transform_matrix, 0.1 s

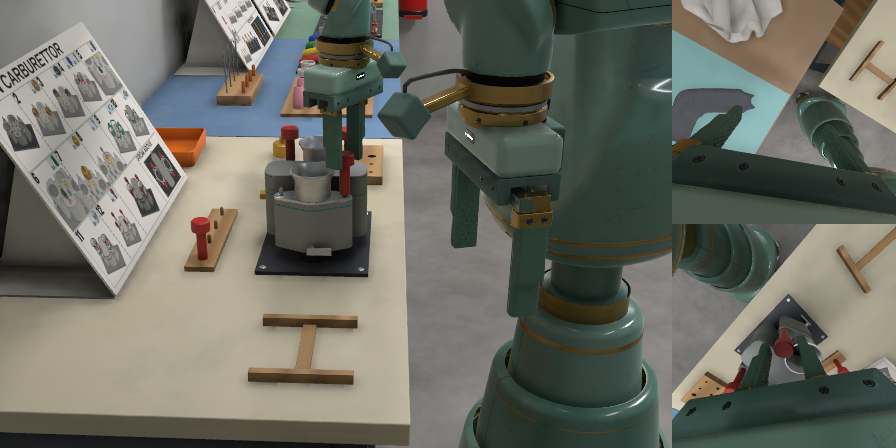R 342 -40 153, 0 0 -100, 74 67 0, 36. L 335 430 222, 0 0 -100, 0 -100 0, 110. Base. Camera 590 1008 529, -20 -89 -40, -98 22 -1
right matrix: -0.670 0.742 -0.001 0.342 0.742 0.670 0.002 -0.040 0.003 0.001 -1.000 0.153; gripper: 0.036
left matrix: 1.000 0.000 -0.001 0.335 0.000 -1.000 -0.001 0.430 -0.001 0.001 -1.000 0.222; gripper: 0.110
base: 0.000 0.000 0.000

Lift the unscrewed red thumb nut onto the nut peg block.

right matrix: -0.273 0.962 0.002 0.342 0.962 0.273 -0.002 -0.039 -0.002 0.002 -1.000 0.153
left matrix: 1.000 0.000 0.000 0.335 0.000 -1.000 -0.001 0.430 0.000 0.001 -1.000 0.222
